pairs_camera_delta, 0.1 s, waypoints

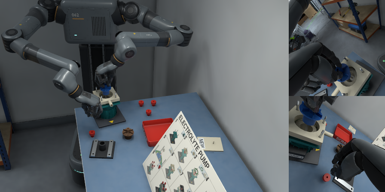R -236 81 1519, -2 81 59, 100 0 4, 9, tips 16 32 123, 24 58 124, 6 59 125, -14 43 56. L -185 -59 1588, -2 81 58, 100 0 4, 7, tips 16 -34 123, 25 -59 125, 6 -57 125, -14 -43 56. Base. Camera 1066, 2 -82 -58

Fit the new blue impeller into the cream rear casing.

R: position x=+0 y=+0 z=+0 rotation rx=+0.0 ry=+0.4 rz=+0.3 grip=-9 thumb thumb_x=+1 thumb_y=+9 thumb_z=-2 index index_x=+0 index_y=-2 index_z=+0 middle middle_x=+0 middle_y=-6 middle_z=-3 ring ring_x=+0 ring_y=+0 ring_z=+0 | L: position x=+0 y=+8 z=+6 rotation rx=+0.1 ry=-0.4 rz=-0.6 grip=-7 thumb thumb_x=+2 thumb_y=-15 thumb_z=-5 index index_x=-1 index_y=+7 index_z=-3 middle middle_x=+0 middle_y=+9 middle_z=-4 ring ring_x=+0 ring_y=+0 ring_z=+0 | base forward=+0 left=+0 turn_left=+0.0
